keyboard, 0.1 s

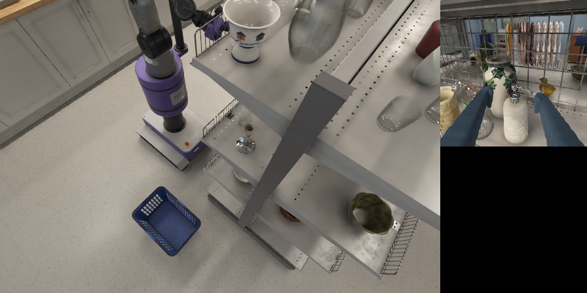R 237 664 745, 88 40 -28, -36 14 -92, 106. Camera 1849, 2 88 47, 100 -2 0

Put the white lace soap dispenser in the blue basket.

> f6 s1 i1 q2 j2
